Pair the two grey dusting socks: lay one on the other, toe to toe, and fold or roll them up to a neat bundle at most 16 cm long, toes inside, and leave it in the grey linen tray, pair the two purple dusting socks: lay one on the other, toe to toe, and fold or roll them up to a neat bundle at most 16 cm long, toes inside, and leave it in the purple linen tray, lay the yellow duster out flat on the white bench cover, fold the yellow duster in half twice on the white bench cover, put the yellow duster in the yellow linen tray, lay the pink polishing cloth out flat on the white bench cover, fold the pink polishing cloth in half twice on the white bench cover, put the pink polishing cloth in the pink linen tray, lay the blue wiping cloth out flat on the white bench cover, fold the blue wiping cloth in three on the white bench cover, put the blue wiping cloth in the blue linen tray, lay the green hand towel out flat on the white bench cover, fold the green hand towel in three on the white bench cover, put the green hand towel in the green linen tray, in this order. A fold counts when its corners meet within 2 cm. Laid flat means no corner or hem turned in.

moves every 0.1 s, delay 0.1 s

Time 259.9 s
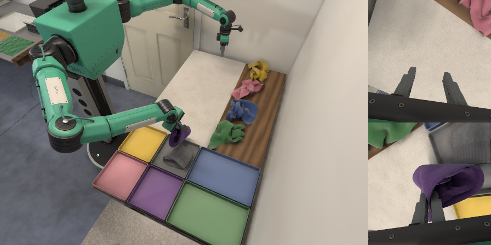C551 R496720418526592530442539429007e405641354 L564707558499600499491499400050e494643620

R489491472500515499500
R489490471501515499500
R488491470501516499500
R487492468500517499500
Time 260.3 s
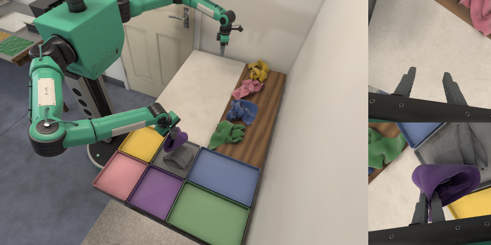C551 R492716407533591524428541444007e394639349 L564707558499600500491499400050e494643620

R486493467500518499500e475494493
R486494466501518499500e474495493
R486497465501518498500e474498494
R486499464500518498500 L499499500
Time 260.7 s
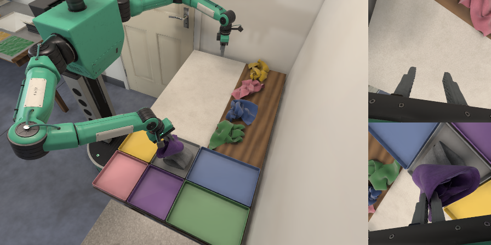C551 R487714394539591516418542461007e385637347 L564707558499600500491499400050e494643620

R486500464500518499500
R486503465500519499500
R486505465500519499500
R485505465500519499500
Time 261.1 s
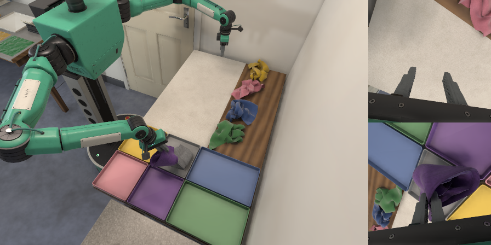C551 R482715379543590506411544484007e374638345 L564707558499600500491499400050e494643620

R485507466501518499500
R485510468501518498500e486501499
R487513469500518498500 Le501499498
R487516470500518499500e491506500
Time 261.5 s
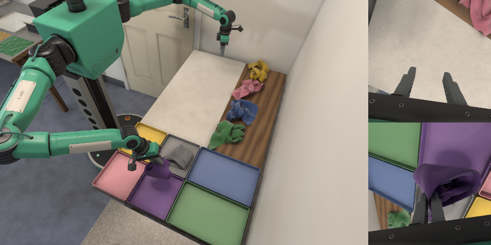C551 R475719364545589493412546512007e365639344 L564707558499600500491500400050e494644620

R488518474500516499500e494511500 Le501498498
R487522477500515499500e494512500
R490519479500511499500e498505500
R491522484
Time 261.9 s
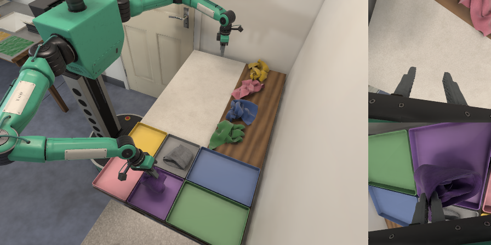C551 R471726354544588484417547530007e362642345 L564707558499600500491500400050e494643620

R493522488
R494523491
R495522493500501499500
R496520496
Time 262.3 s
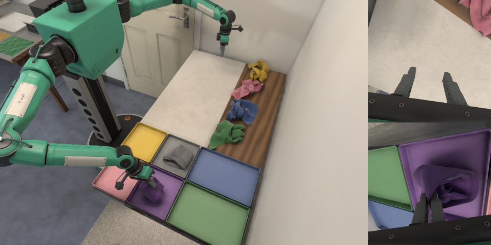C551 R468736348543589483418546533007e362645345 L564707558499600500491500400050e494644620

R497518497
R497516498
R498514499
R498512501
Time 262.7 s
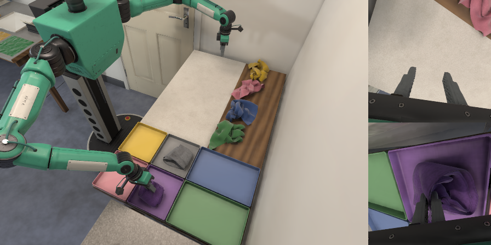C551 R467745346544588482419547534007e364649345 L564707558499600500491500400050e494644620

R499510502
R499508501
R499505500
hold
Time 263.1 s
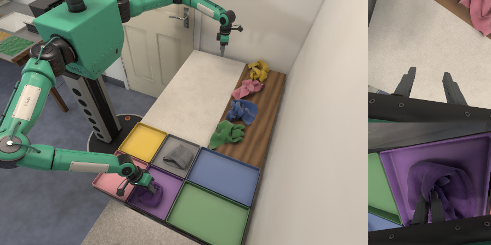C551 R467748347544588482419547534007e365650345 L564707558499600500491500400050e494644620

hold
hold
R497501501500500501505
R495501501500500501517
R495500501500500500500
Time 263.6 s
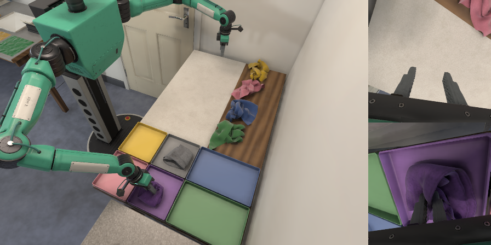C551 R467749347544588482418547534012e365650345 L564707558499600500491500400050e494644620

R495499502500500500512
R495499502
R494499502500500500503
R493496503501499501500
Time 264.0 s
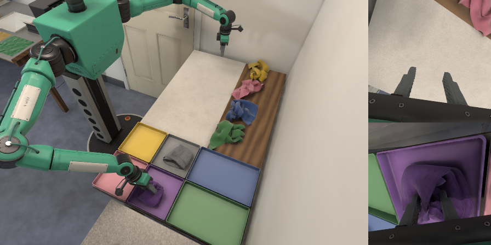C551 R465749347543588482418547534036e363650345 L564707558499600500491500400050e494644620

R491492505501498503500
R489486506501498505500e497489499
R487482508502497506505
R486479508503497507500
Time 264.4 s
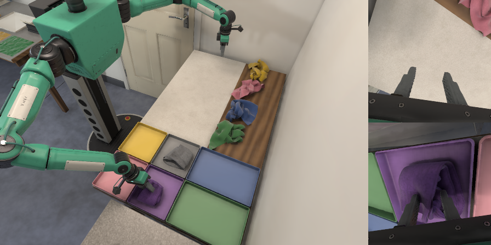C551 R461745349539591484415542532043e360646345 L564707558499600500491500400050e494643620

R485478510503496508500
R487476510503496508500
R489475510503496508504
R492476508502497508500
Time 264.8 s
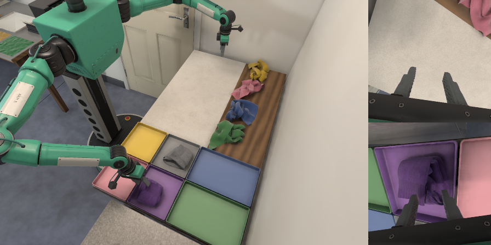C551 R456735353530595490410532529047e356642345 L564707558499600500491500400050e494643620

R493478508502497507500
R495482507502498506500
R497486505502498504500
R498492503
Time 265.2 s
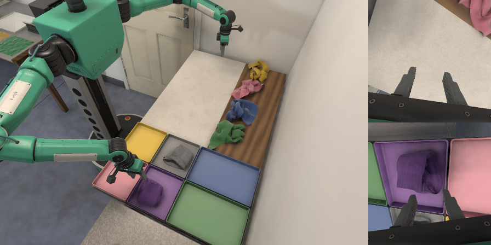C551 R453727356521598494406522526047e356640345 L564707558499600500491500400050e494643620

R499497501500500501506
R499499500
hold
R499499500500500500497
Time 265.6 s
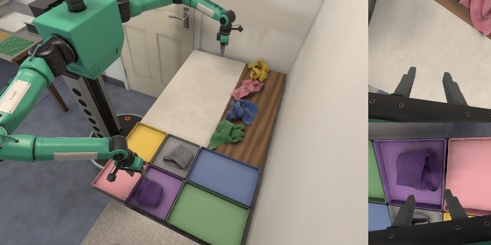C551 R453726356520598495406521526053e356640345 L564707558499600500491500400050e494643620

hold
hold
R499496503500497500500 L505501502500500498507
R500493507499495500500 L512504504500499496514
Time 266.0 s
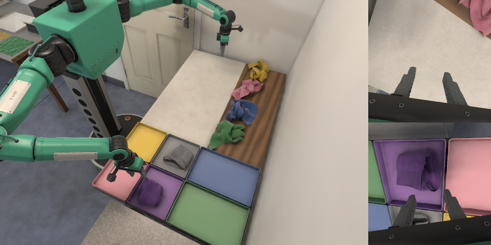C551 R453726356520598495405520525050e356640345 L564707558499600500491500400050e494643620

R500491510498493500500 L519507504500498495500
R500490512498491500504 L523509505500498495507
R499489515498490501500e504494499 L528511505500498494500
R499488517498489501500 L531512506500497493507
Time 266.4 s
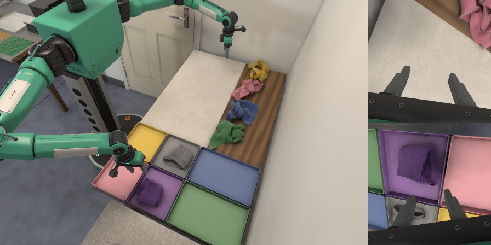C551 R454722361520598495403521514054e356639345 L573710560506600500493500400071e496645618

R500488519498488501500 L534514507500497492500
R500489519498487501500 L536514509500497492506
R500488521498486501500 L536514508500497491500e510506483
R500488523498486501500 L535513507500497491507e510505482
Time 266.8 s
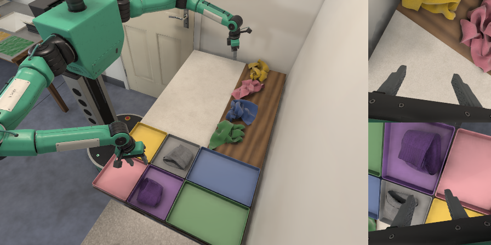C551 R454718368520598495402519496054e357637345 L588717563516599500498501400084e499647612

R500488525497485501500 L534512507500497491500
R500488527497484501500 L532512507500497492507
R500489527497484501500 L528510506500497493500
R500490528497483501500 L525509506500498494507
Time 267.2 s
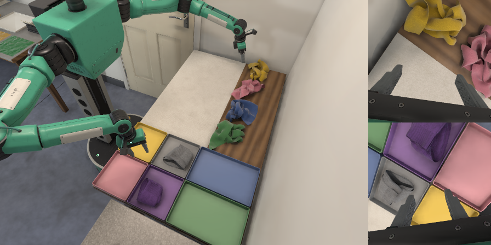C551 R454712380519598495406517471054e361635344 L603723566528596501503500400098e504651603

R501491529497482501500 L520507505500498494500
R502491530497482502504e522493500 L516506503500499495500
R502492530497483502500e524493501 L508503502500499497500
R501493531497483501500e524494502
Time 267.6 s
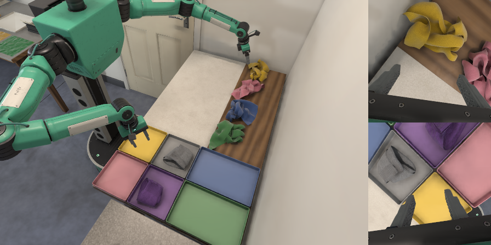C551 R455709391518598496415514450058e367634345 L610726568533594502504500400105e506653599

R501495531497483501500e526496503
R501494531497483501500e527494503
R500497529497483501500
R500498528498483501500 L499499500
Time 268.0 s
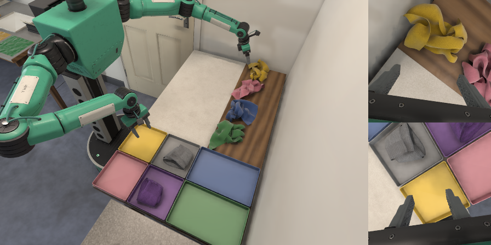C551 R456707404518598495430510430058e377631346 L610726568534594502505500400105e506653599

R500499527498484501503
R500499526497485501500
R500499525497486501497
R501499523498487501500
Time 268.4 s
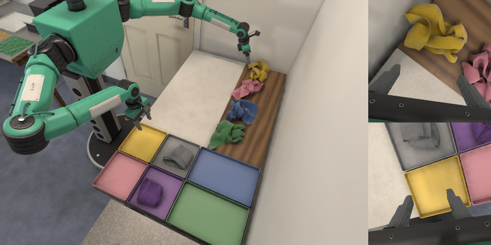C551 R456707415518598495448505415059e387631348 L610726568534594502505500400105e506653599

R501499521498488501500e523495507
R500499519498489501500
R499499517498490501500
R499499515499491500500
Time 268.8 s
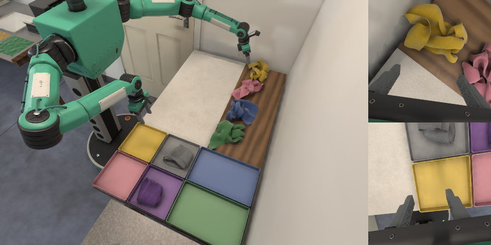C551 R457707424517598495463502407058e397629351 L610726568534594502505500400105e506653599

R499500513499492500504
R499501510499493500500
R499501506499496500497
R499500502
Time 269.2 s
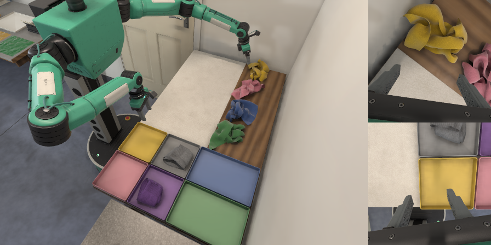C551 R457707429517598495474500404060e404629354 L610726568534594502505500400105e506653599

hold
hold
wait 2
R499501500 L498501500
R499508500e500507500 L498507500e502509496
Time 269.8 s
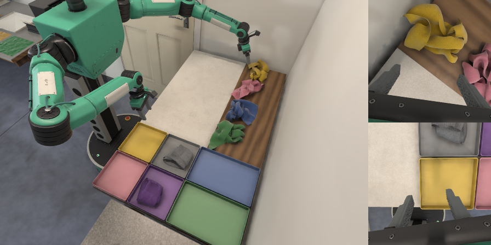C551 R457707429517598495473500404060e404629354 L610726568534594502505500400105e506653599

R499517499e500516500 L499515499e502518496
R499524499e500524500 L499523499e502525496
R499526499e500526500 L499526499e502526495
R499527500e501527500 L498526500e501527495
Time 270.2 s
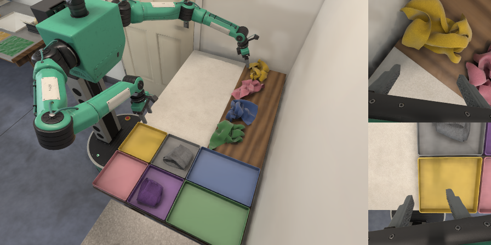C551 R457715429517598495473500404060e404634354 L610734568534594502505500400105e506659599

R499522500e501524500 L498521500e501524496
R499516500e500519500 L499515500e501520497
R498510500e499514500 L499508500e502515498
hold
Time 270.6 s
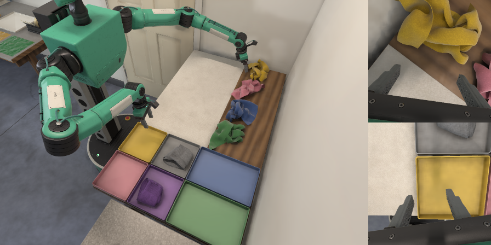C551 R457725429517598495473500404060e404646354 L610743568534594502505500400105e506670599

hold
hold
hold
hold
L501500502500502498486
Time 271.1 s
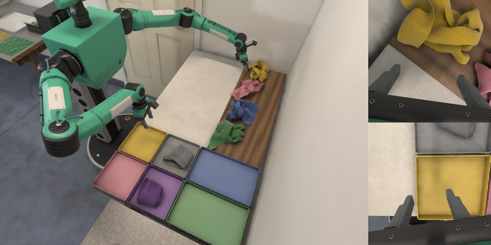C551 R457724429517598495473500404060e404646354 L610743568534594502505500400105e506670599

L504502506499505496472
L508503510499507493500
L510504511499508492484
L512504513499509491500
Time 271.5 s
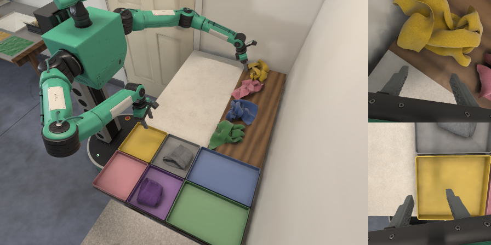C551 R457724429517598495473500404060e404646354 L613745571540592498497499400067e505672601

L513505514499509490486
L512505513499509490500
L511505512500509491486
L508503509500508493500
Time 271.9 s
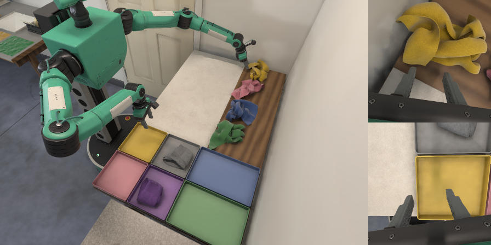C551 R457725429517598495473500404060e404646354 L618747576550586492486499401050e503675603

L506502506499506494500
hold
L500499501500501499500
hold
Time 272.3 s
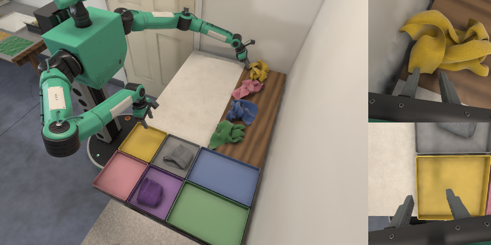C551 R457725429517598495473500404060e404646354 L621749579556582486477499403036e502678604

hold
L500501499
L501503500
L503506500
